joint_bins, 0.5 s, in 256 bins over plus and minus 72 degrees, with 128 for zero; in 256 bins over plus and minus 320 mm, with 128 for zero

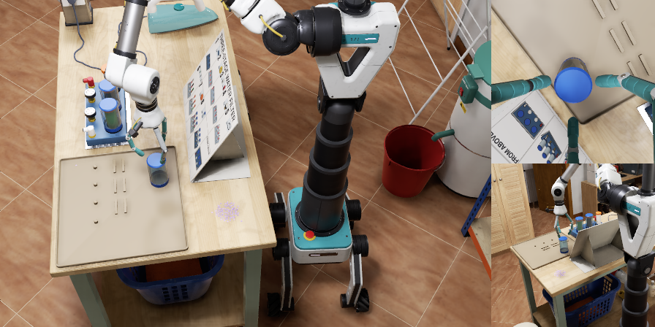R joints 29 133 -80 116 -63 41 -58, 149 -579 1004, 0 1 -100, -84 -54 -1, 65, tips 0 -39 200, 34 20 199, -34 20 199. Torso joints 453. Base. Camera 1321 -378 2414, -62 4 -78, 5 100 1

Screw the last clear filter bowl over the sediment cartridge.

126 122 125 126 124 122 131 104 128 127 128 129 128 128 127 129 128 128 128 128 128
